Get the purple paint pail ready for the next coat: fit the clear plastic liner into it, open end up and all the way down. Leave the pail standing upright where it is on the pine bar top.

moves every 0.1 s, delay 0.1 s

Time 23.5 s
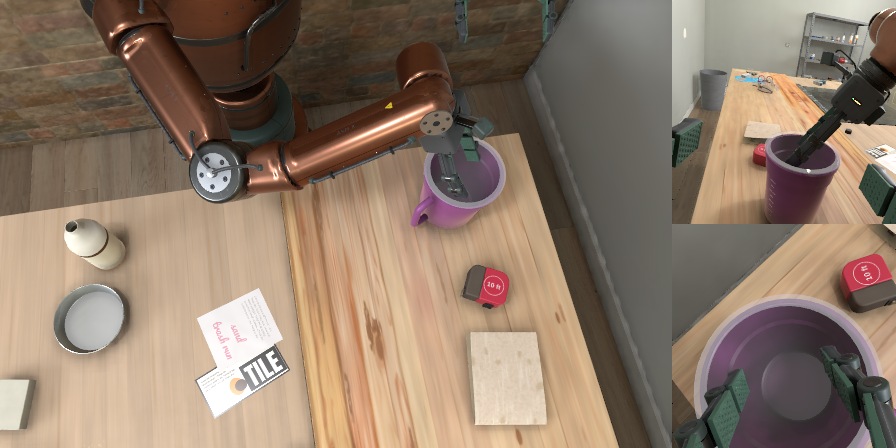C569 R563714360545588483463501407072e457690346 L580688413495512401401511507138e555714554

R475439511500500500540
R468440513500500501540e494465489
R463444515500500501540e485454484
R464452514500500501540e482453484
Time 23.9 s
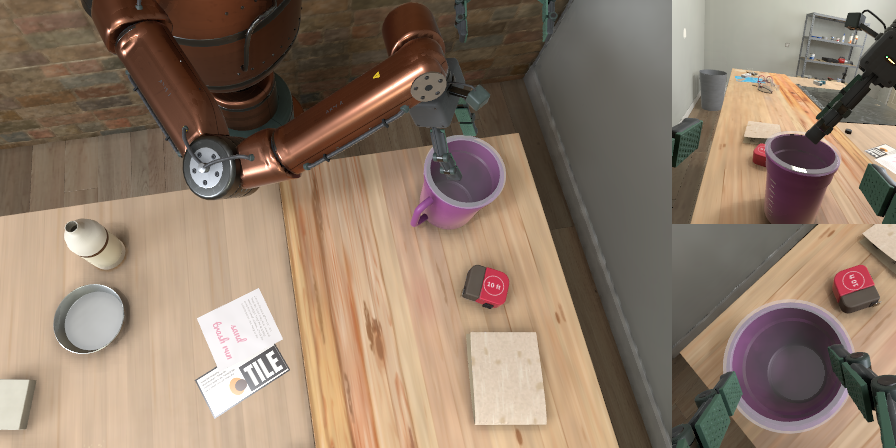C569 R555696364545588482463500407094e456680343 L580688413494512401401511507138e555714553

R469463512500500501540e483458487
R477475509500500501535e486470491
Re492482495
hold
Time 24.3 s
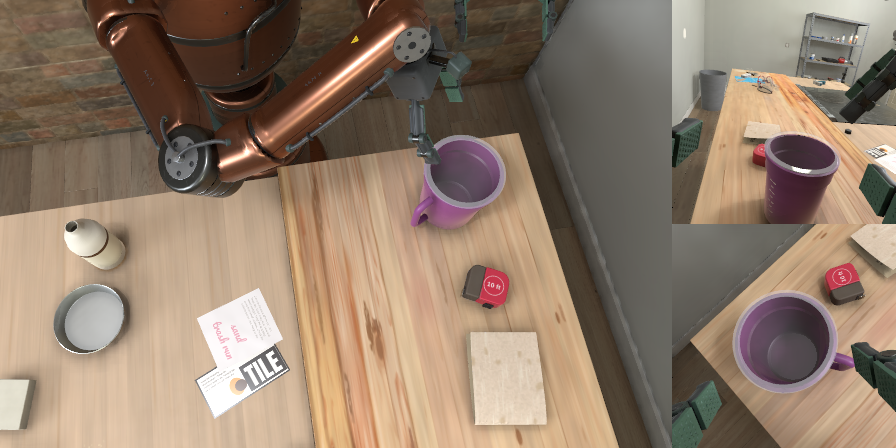C569 R547687367545587482463500407129e451670340 L580688413495512401401511507138e555714554

hold
R499499500
hold
hold
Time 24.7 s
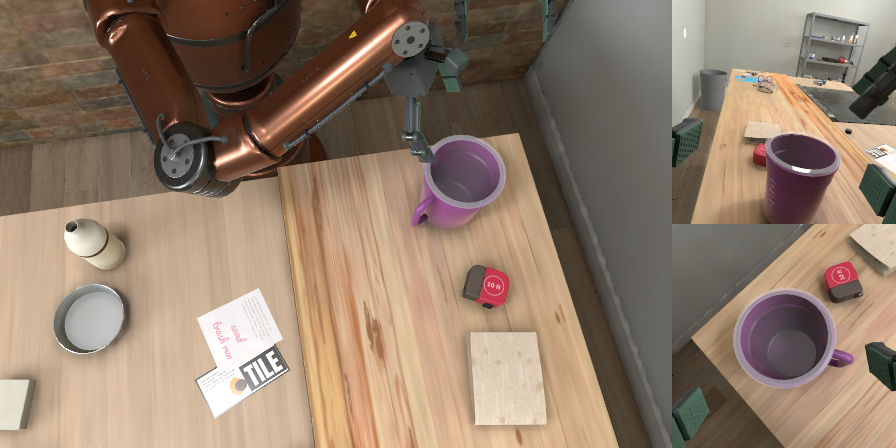C569 R547686367544588482463500407138e451669339 L580688413495512401401511507138e555714554

hold
hold
hold
hold
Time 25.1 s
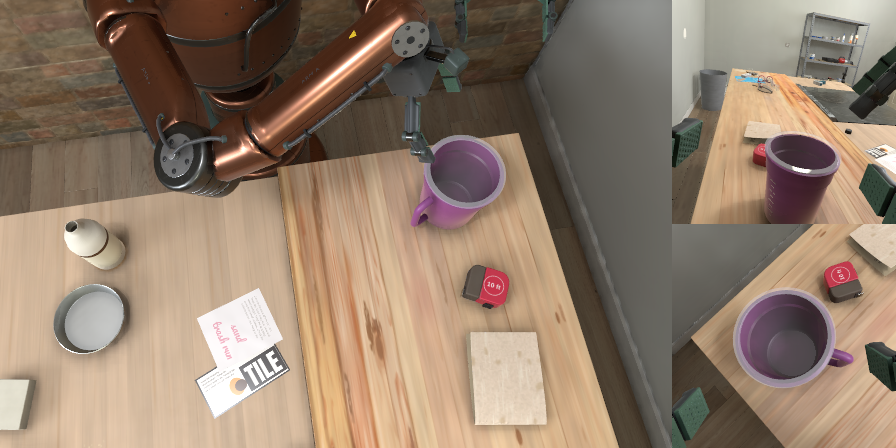C569 R547686367544588482463500407138e451669339 L580688413495512401401511507138e555714554

hold
hold
hold
hold
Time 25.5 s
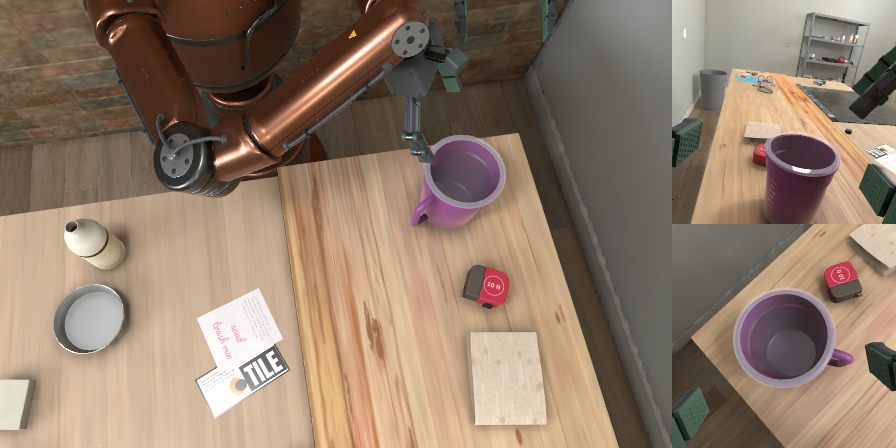C569 R547686367544588482463500407138e451669339 L580688413495512401401511507138e555714554

done
